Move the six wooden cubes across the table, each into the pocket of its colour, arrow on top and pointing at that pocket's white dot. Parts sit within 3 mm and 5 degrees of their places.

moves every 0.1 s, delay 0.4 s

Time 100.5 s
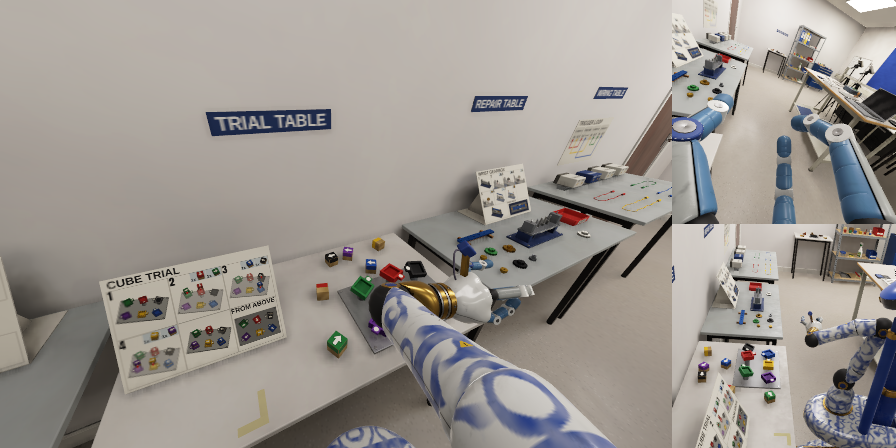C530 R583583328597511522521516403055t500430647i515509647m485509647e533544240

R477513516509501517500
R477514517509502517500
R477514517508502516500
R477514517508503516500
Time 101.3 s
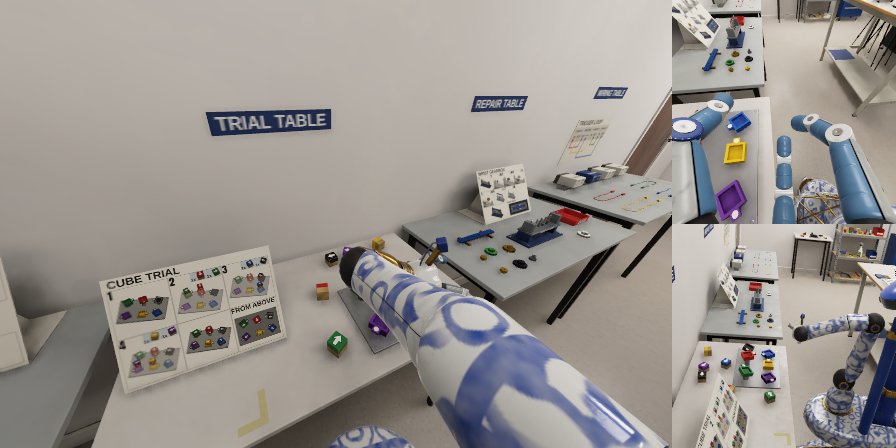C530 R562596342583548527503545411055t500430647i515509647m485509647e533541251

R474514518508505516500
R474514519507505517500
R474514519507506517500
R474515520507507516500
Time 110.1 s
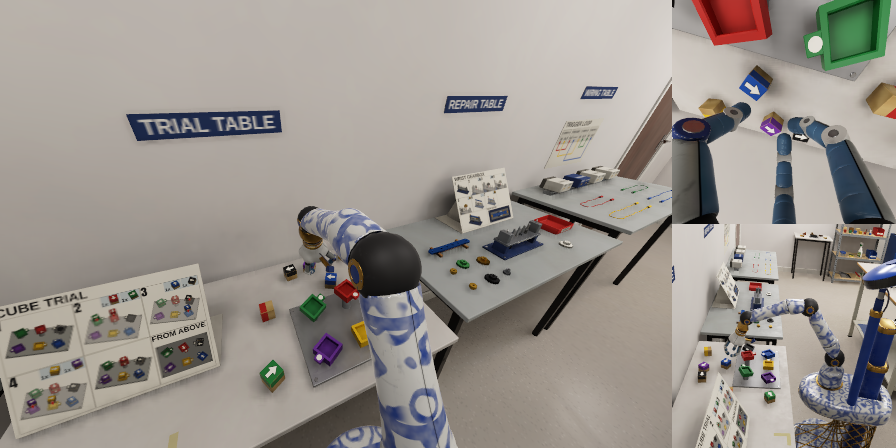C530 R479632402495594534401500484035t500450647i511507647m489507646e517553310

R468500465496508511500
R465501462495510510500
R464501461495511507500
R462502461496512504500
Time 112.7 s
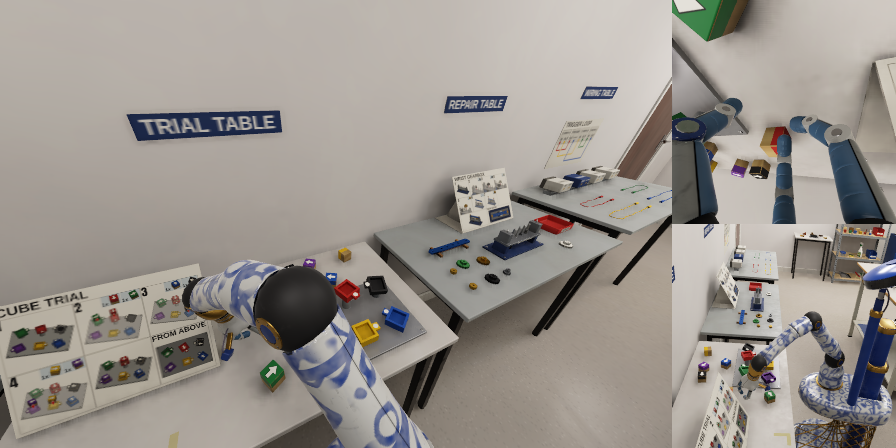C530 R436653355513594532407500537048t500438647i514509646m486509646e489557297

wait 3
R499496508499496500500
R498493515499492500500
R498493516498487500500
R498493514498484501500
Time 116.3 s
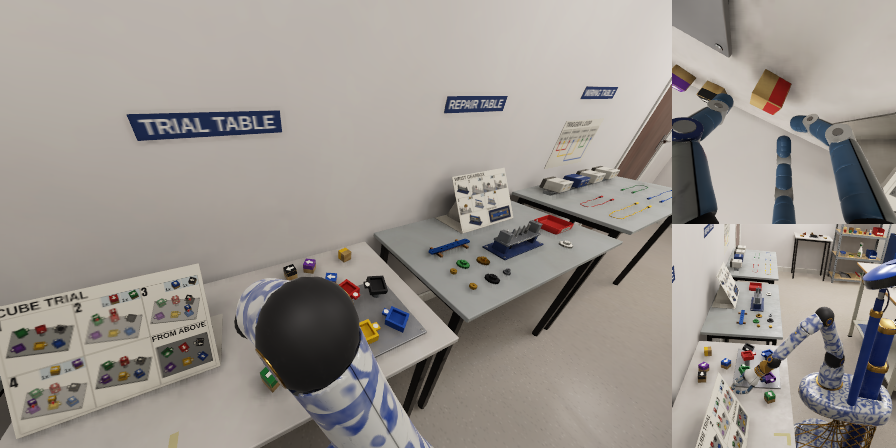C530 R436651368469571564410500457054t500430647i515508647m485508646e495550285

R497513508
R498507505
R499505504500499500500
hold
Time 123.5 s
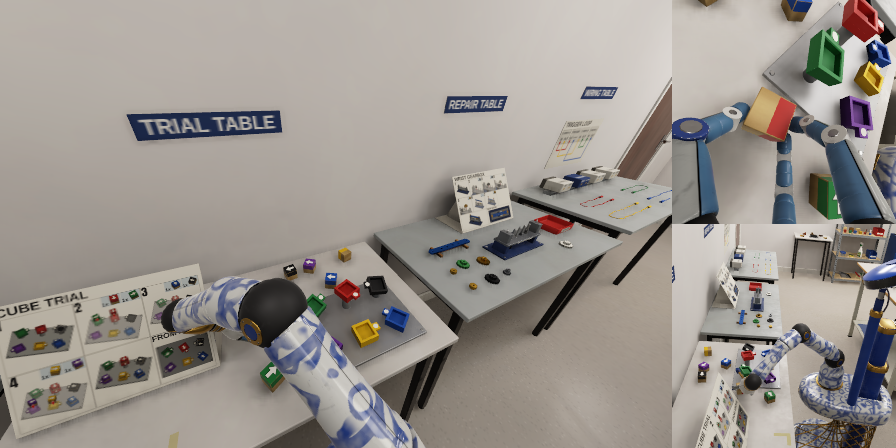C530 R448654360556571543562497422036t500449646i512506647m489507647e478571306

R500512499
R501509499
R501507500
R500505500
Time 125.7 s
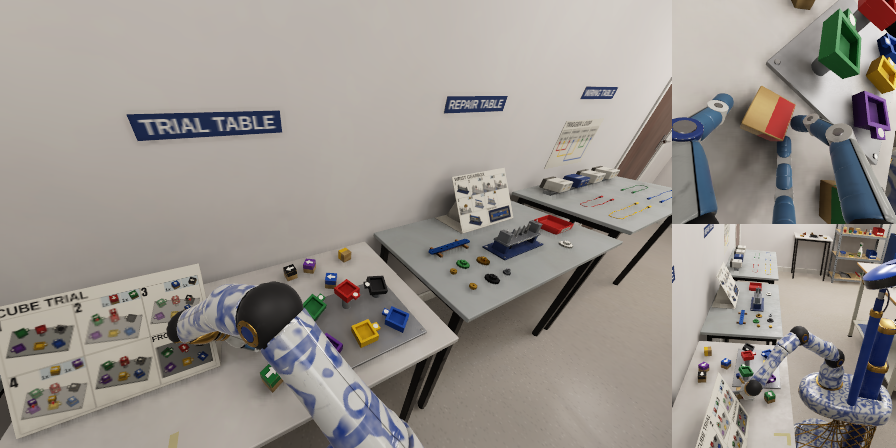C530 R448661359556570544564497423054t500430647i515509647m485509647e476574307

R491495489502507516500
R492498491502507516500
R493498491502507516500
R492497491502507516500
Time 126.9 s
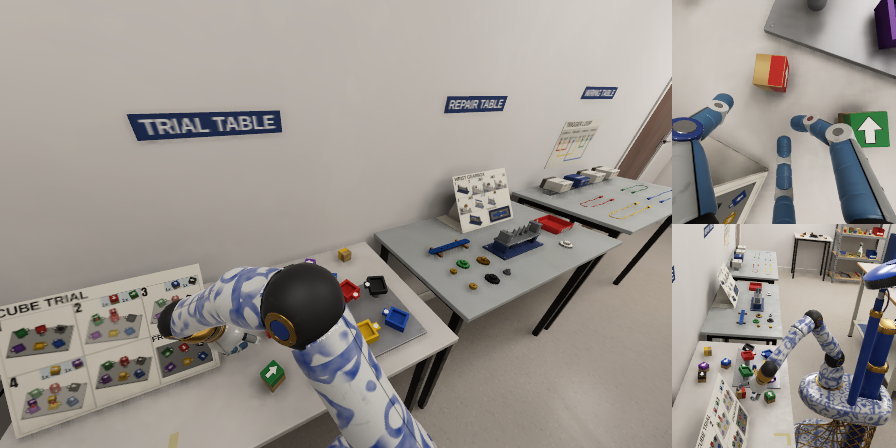C530 R437651346518589541530535411054t500430647i515509647m485509647e492556297

R489497489502511514500
R488498489502511514500
R488497489502511514500
R487497489503512513500
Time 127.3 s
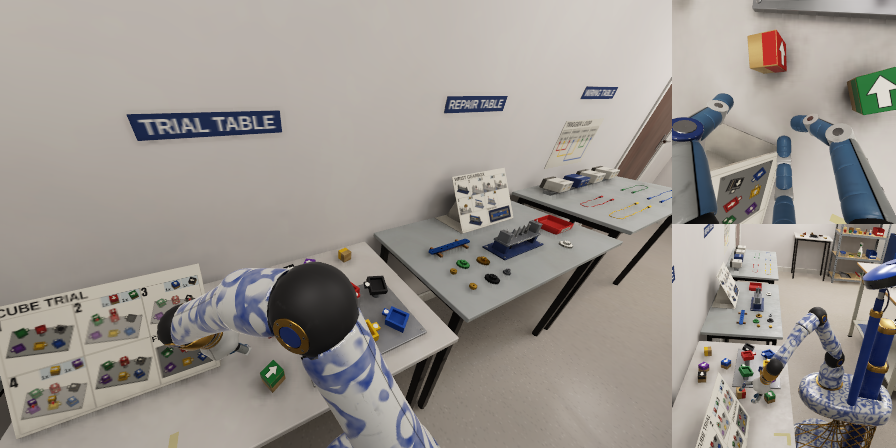C530 R432650341504591541508541409054t500430647i515509647m485509647e495552293

R487497488503512512500
R486497487503512512500
R485496486503512511500
R485496486502509508500
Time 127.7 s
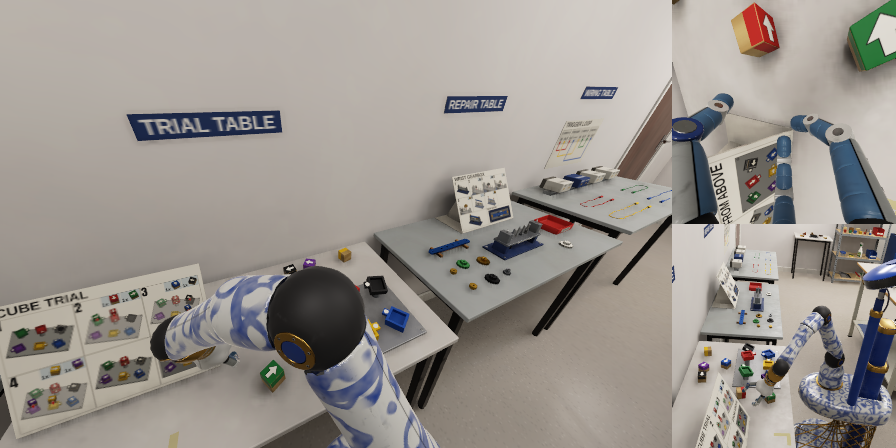C530 R426649336493589544484543411054t500430647i515509647m485509647e496550289

R487497487501505504500
R492498492
hold
hold
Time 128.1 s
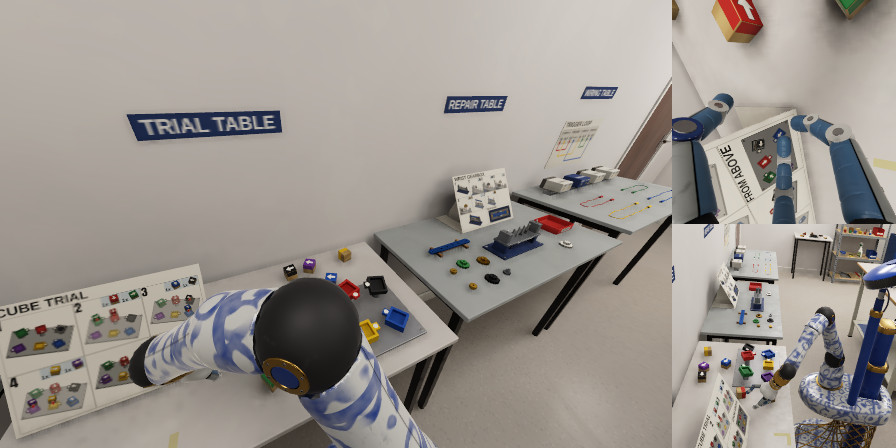C530 R420648331487586550461542418054t500430647i515509647m485509647e495550284

hold
hold
B500499500
B502493500
B506481500
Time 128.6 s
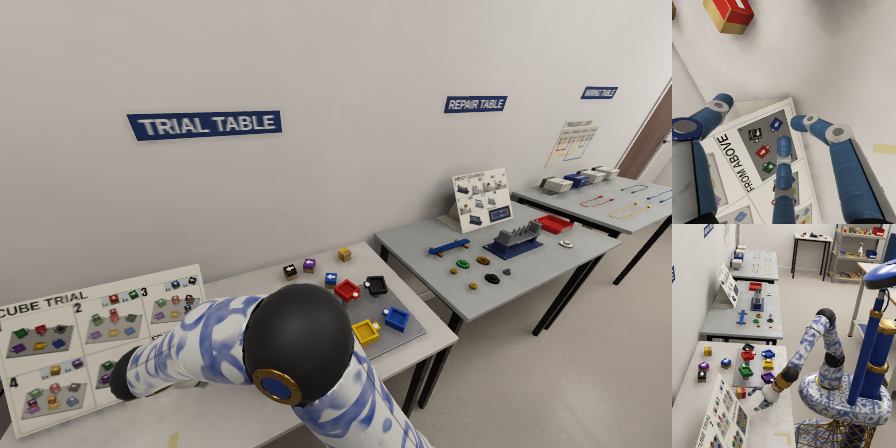C530 R417647328486585551458542419054t500430647i515509647m485509647e493550283

B510468500
B513457500
B516449500
B518443500
B518442500
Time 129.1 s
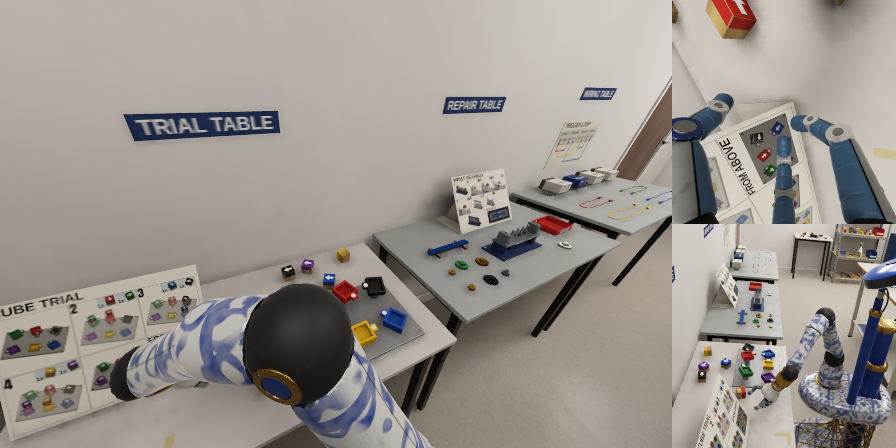C530 R418647328487585551458542419054t500430647i515509647m485509647e494550283

B517444500
B515449500
B513457500
B510468499
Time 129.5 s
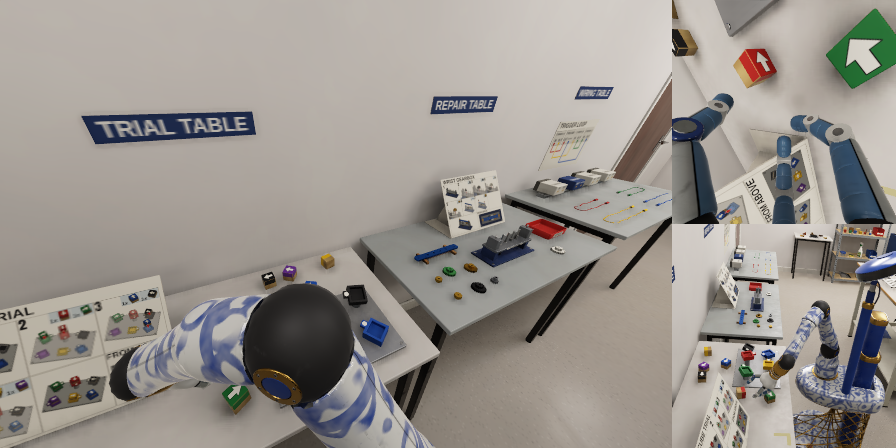C530 R417647328486585551458542419054t500430647i515509647m485509647e493550283

B506482499
hold
hold
hold
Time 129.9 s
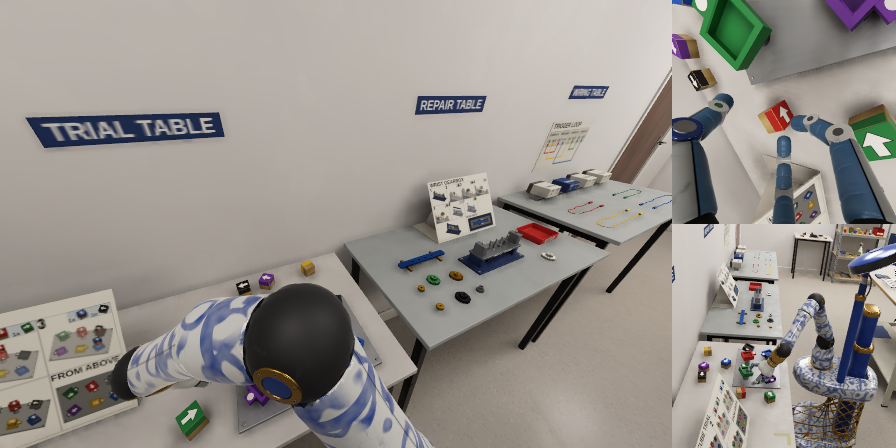C530 R417647328486585551458541419054t500430647i515509647m485509647e492550282

hold
R494501497500502503500
R487501495500504507500
R486501495499506510500
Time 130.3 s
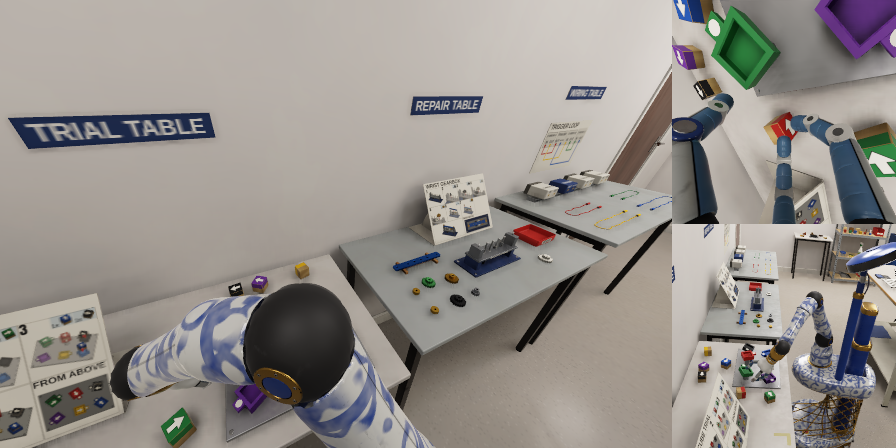C530 R417647328486585551458542419054t500430647i515509647m485509647e493550283

R487501496498507513500
R489500497498507514500
R491499497498507515500
R492499497498508515500
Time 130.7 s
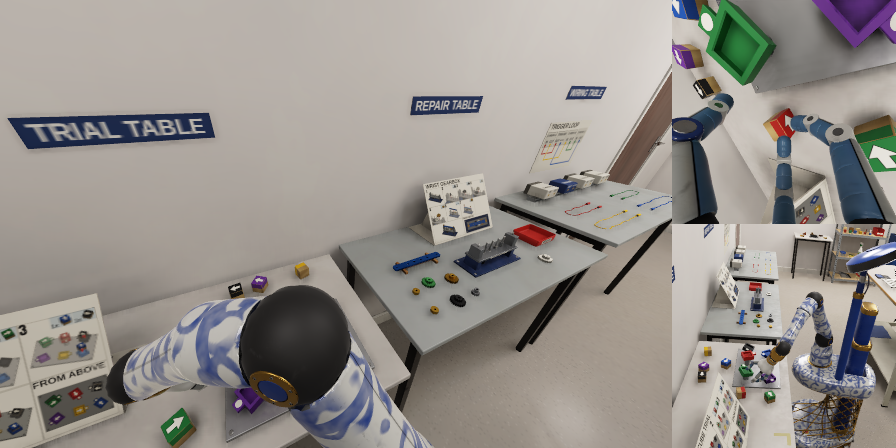C530 R415647327484584551454539420054t500430647i515509647m485509647e492551282

R493500498497508515500
R492500498497507514500
R491501498497507514500
R489503499497506512500
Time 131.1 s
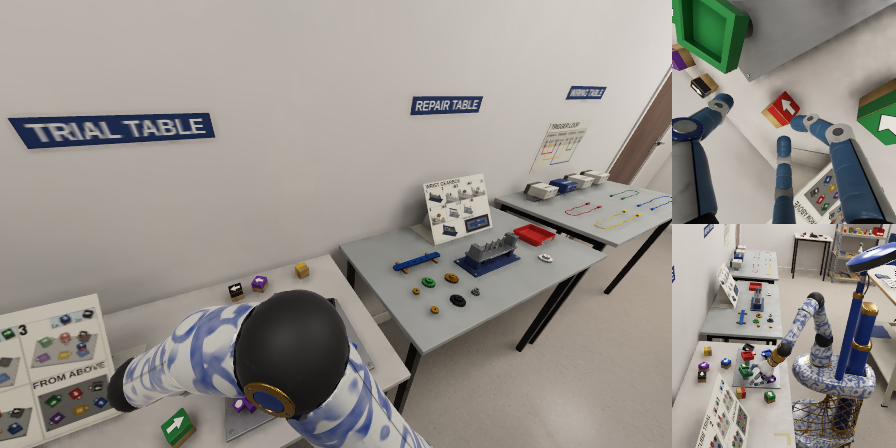C530 R409648325473582551439526425054t500430647i515509647m485509647e492550280

R490506500498504509500
R493506501499502505500
R497505502
R499503502500500501500
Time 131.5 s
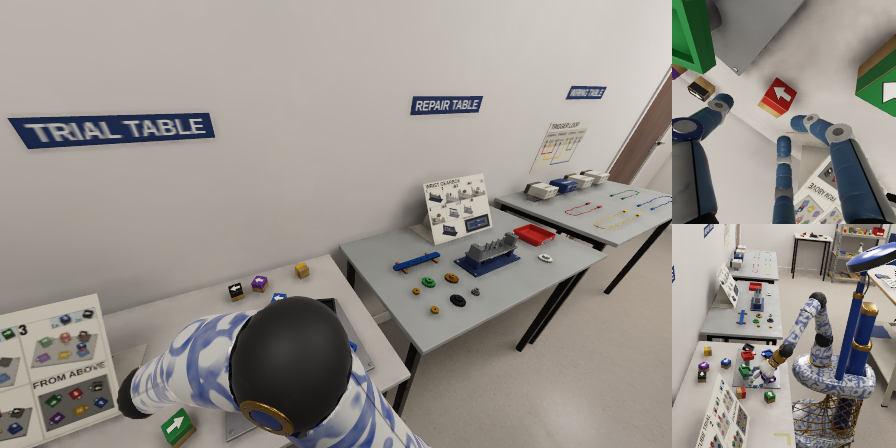C530 R405648324461577551427508432054t500430647i515509647m485509647e492550278

hold
hold
R498505503
R496512507
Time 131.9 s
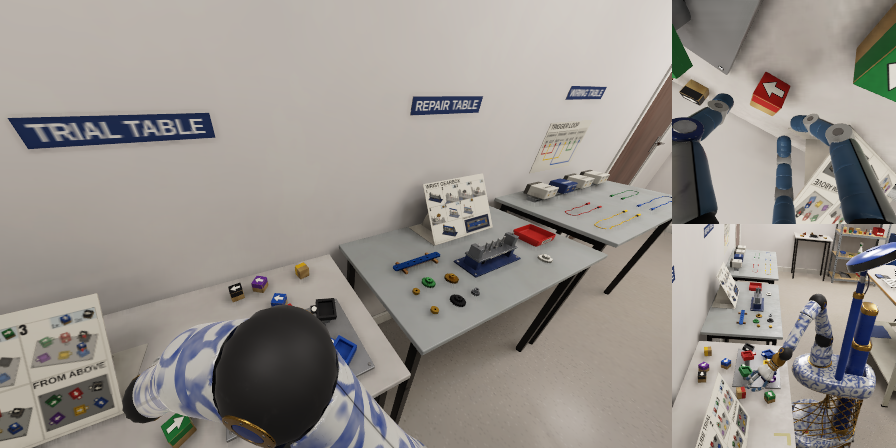C530 R402650325457575551424500435054t500430647i515509647m485509647e489551277

R494519511
R493524513
R494521511
R496515508
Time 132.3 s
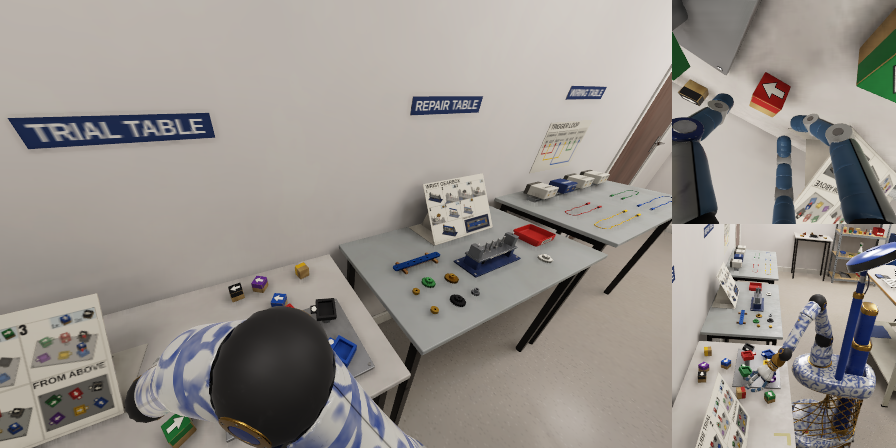C530 R401651325457574551424500435054t500430647i515509647m485509647e488552277

R497508505500500501500
R498504503
R499502502
hold
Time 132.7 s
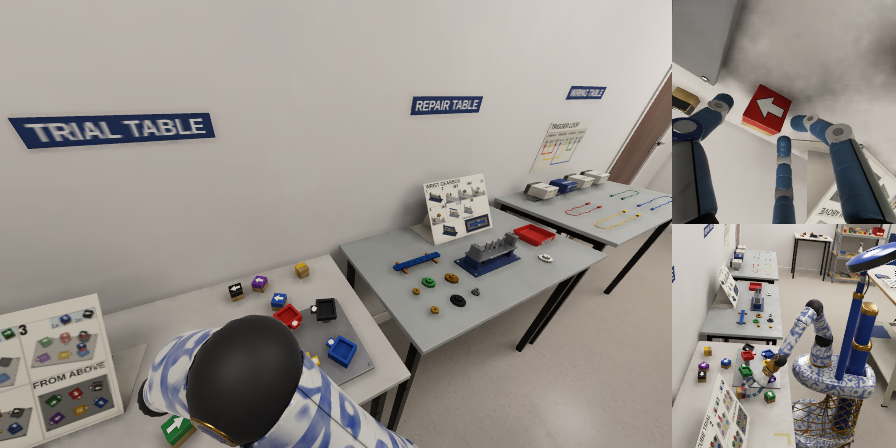C530 R399660330457575551424500435054t500430647i515509647m485509647e481557278

R500500500
hold
Rt500512500i496498500m503498500
Rt500518500
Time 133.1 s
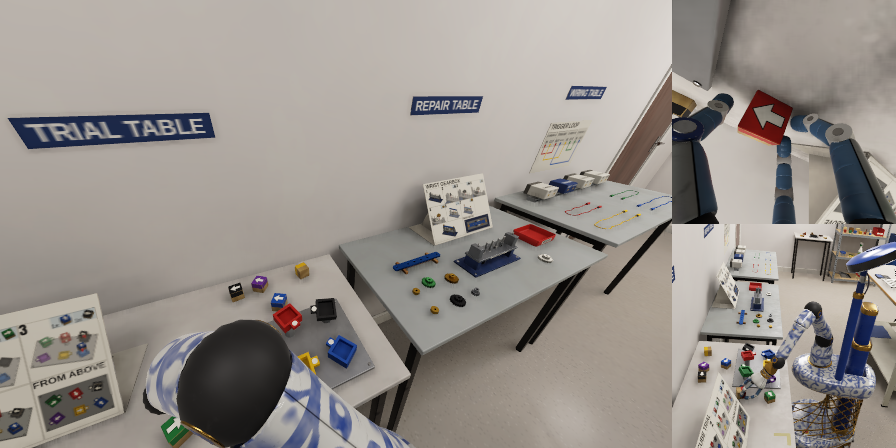C530 R398663332456574551424499435054t500430647i515509647m485509647e478559279

Rt500516500
hold
hold
Rt500504499
Rt500505499
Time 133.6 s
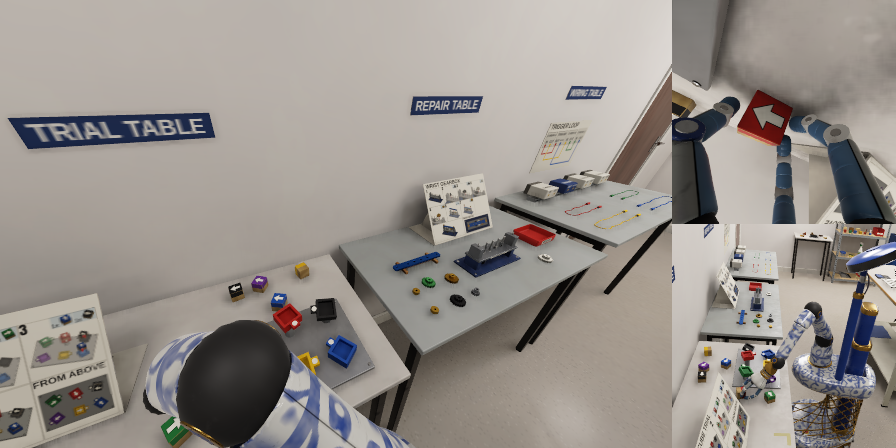C530 R397663332456574551424499435044t500441647i513507647m487508647e478559279

Rt500506498m501499499
Ri500498499m502498499
Ri500497499m502497499
Rt500504501i500495499m502496499
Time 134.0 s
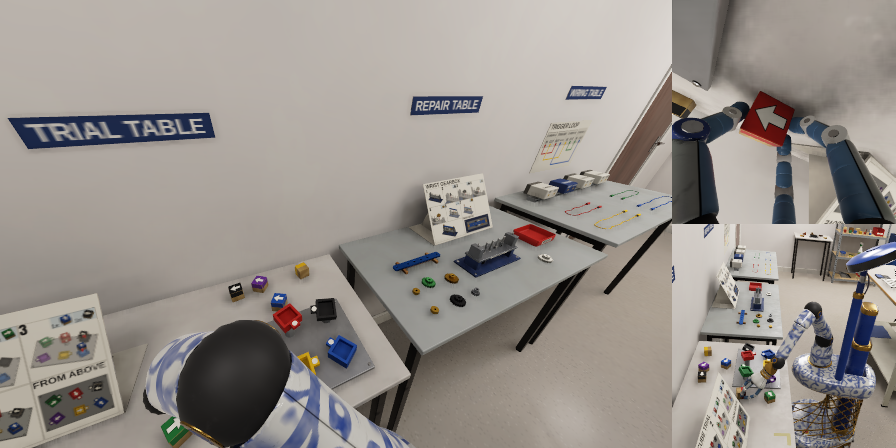C530 R398663332456574551424499435037t500449647i512507647m488507647e478559279

Rt500504502i500494499m502495499
Rt500503502m502495498
R500498500
R500487500500501500500
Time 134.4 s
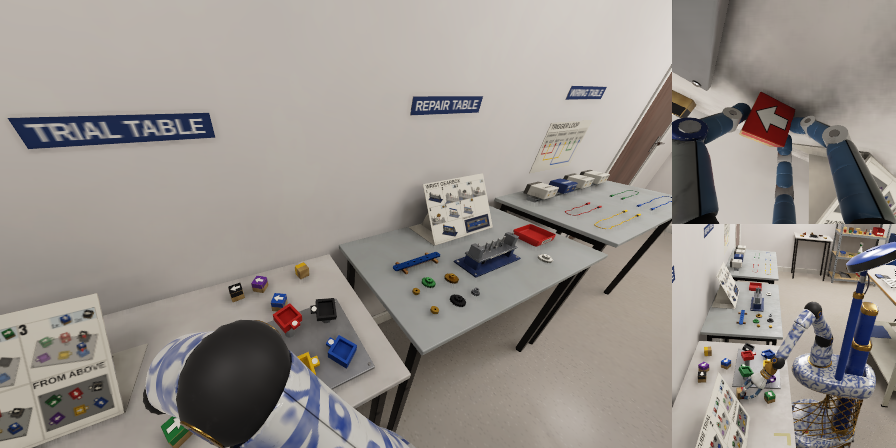C530 R397663332456574551424499435036t500450645i512508647m488508647e478559279

R500474501499503500500
R502466504494508500500
R502465505490511500500
R502474504491509500500
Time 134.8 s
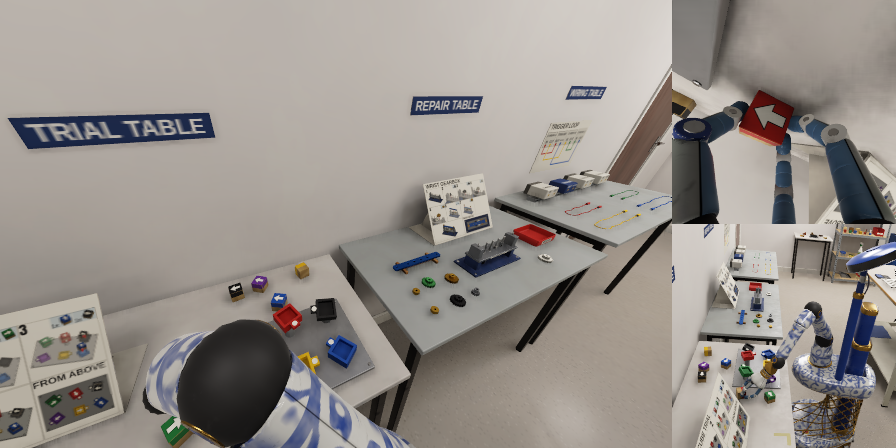C530 R398662332456574551424499435036t500448648i513505647m489506646e479559279

R502484502495506500500
R501493501498503500500
hold
R500500501
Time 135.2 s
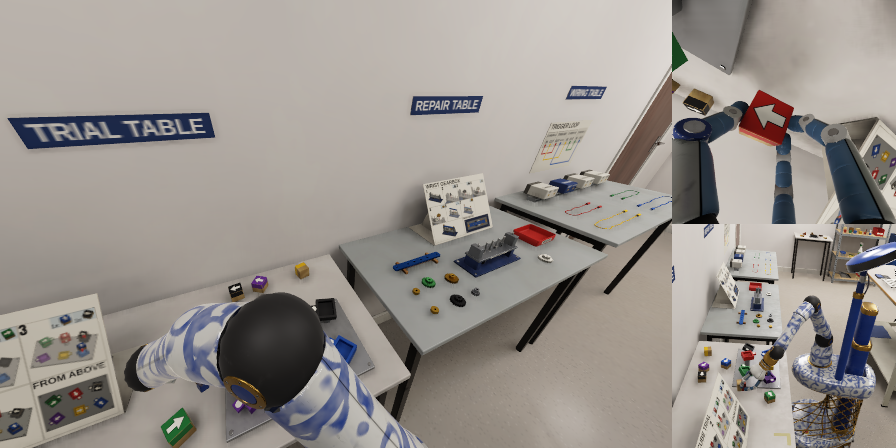C530 R398648333462579548417494445036t500448648i513505647m489506646e486555283

hold
hold
hold
R504489503498503500500
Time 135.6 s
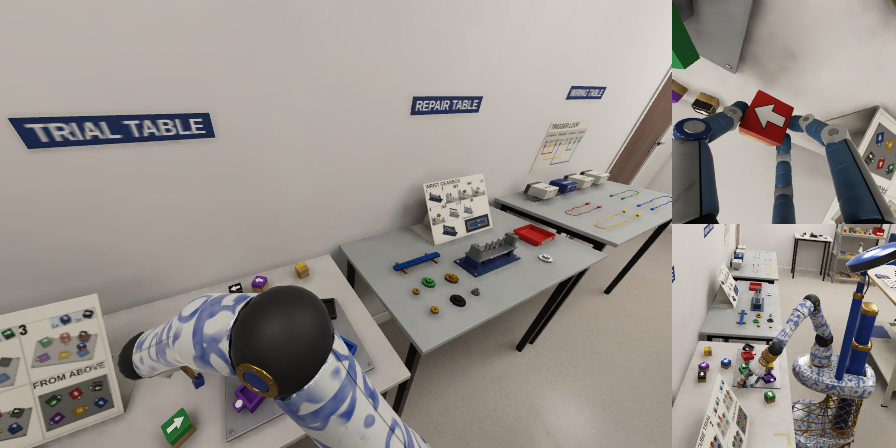C530 R399646333464580547415492448036t500448648i513505647m489506646e488554285

R509479506496506501500
R514476509494510501500
R518479512491513501500
R520483514490514502500
R522485515489515503500
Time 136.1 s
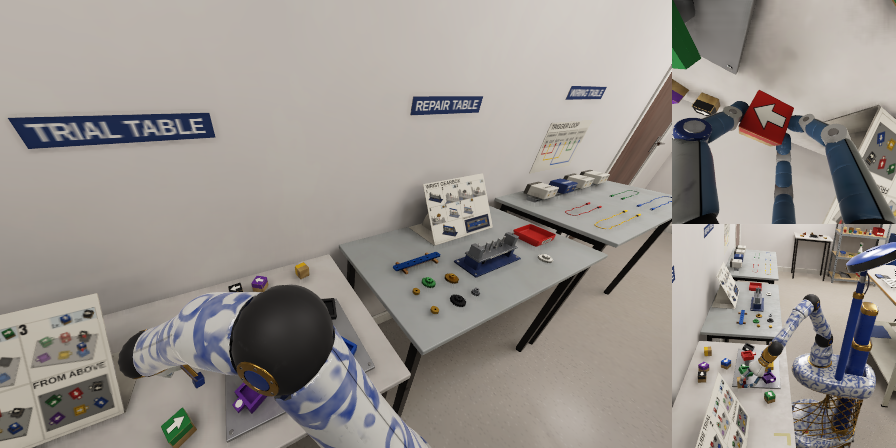C530 R400645334465581547414492450036t500448648i513505647m489506646e489553286

R523488515488515503500
R524490515488513503500
R523491514488513504500
R523493513487512504500
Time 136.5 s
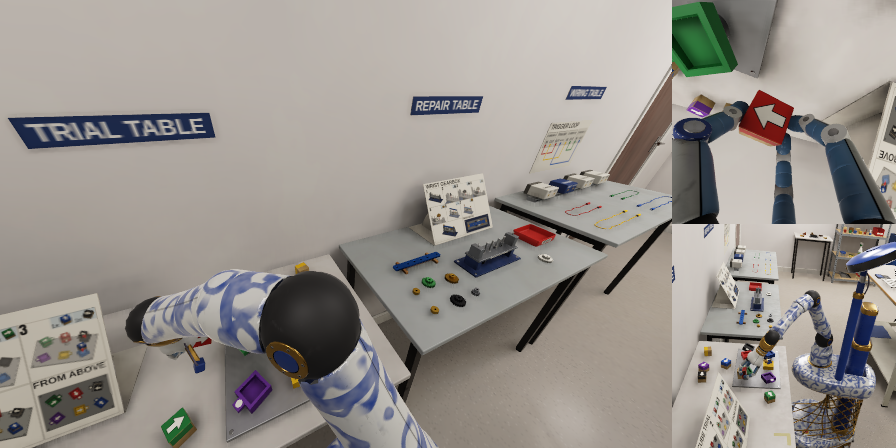C530 R407636338471586543407485467036t500448648i513505647m489506646e496550287

R522495513486512504500
R522495514486511504500
R522495514486511504500
R521496513486510504500
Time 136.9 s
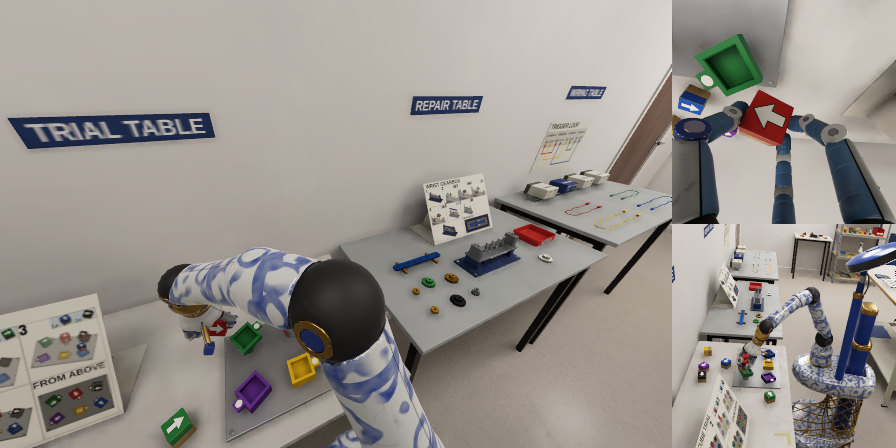C530 R417631344474591533403476490036t500448648i513505647m489505646e502548290

R520497512485510504500
R520498512485510504500
R521498512485509504500
R520498512484508504500
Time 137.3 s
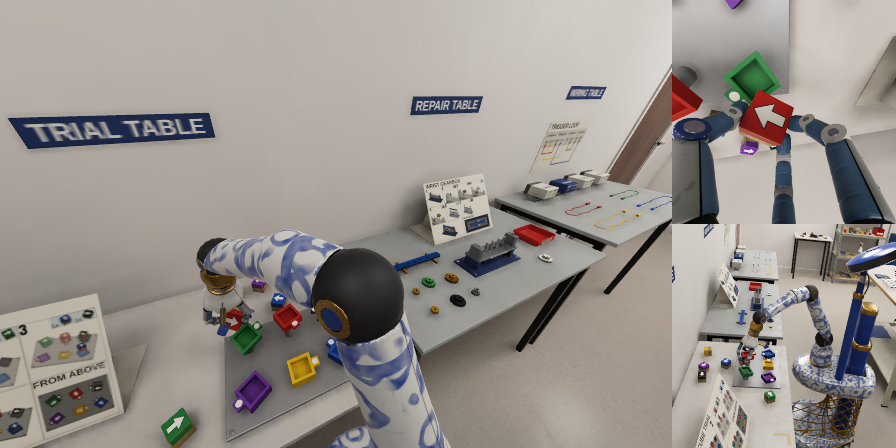C530 R426629350473595518405470513036t500448648i513505647m489505646e507548294

R519499512484508504500
R518499511484508504500
R518499510484508504500
R518500511484507504500
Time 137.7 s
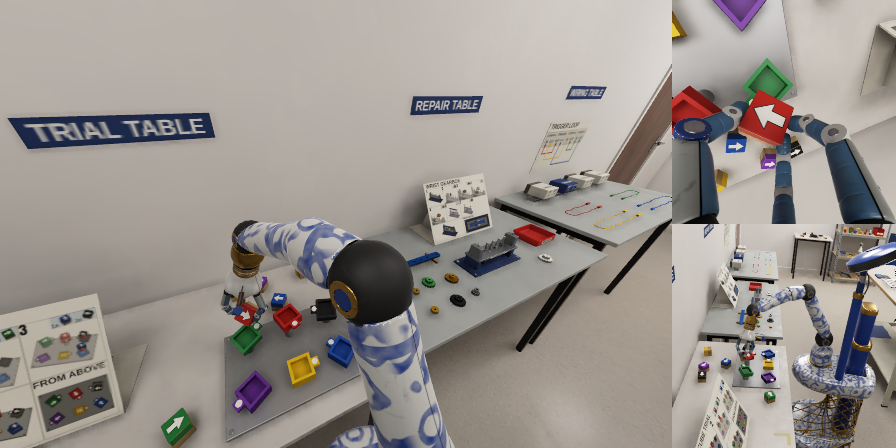C530 R435628355468595501410470533036t500448648i513505647m489505646e511549300

R518501510483507504500
R518502510482507504500
R517502509483506503500
R516503509483505503500
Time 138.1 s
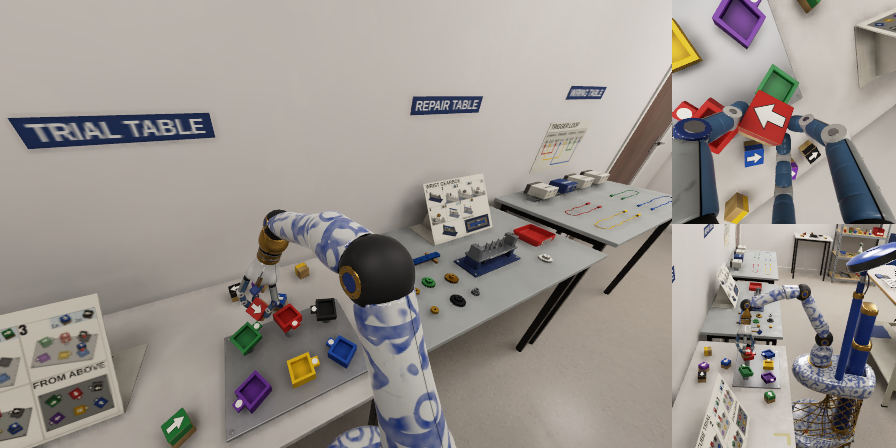C530 R442627359462591482417475550036t500448648i513505647m489505646e514552307

R516504508483505503500
R516505508483505503500
R515505507485504503500
R513506507488503502500
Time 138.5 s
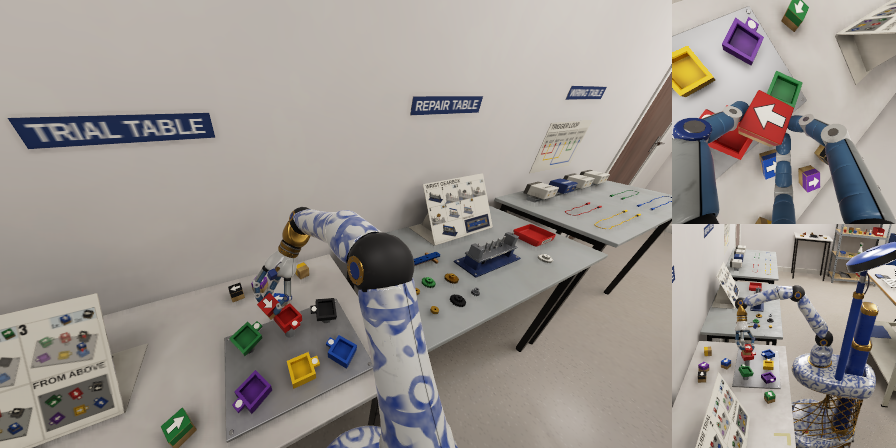C530 R450628363455582465424485563036t500448648i513505647m489505646e517558317

R510508505493501501500
R506510502496500501500
R503507501
R501504501
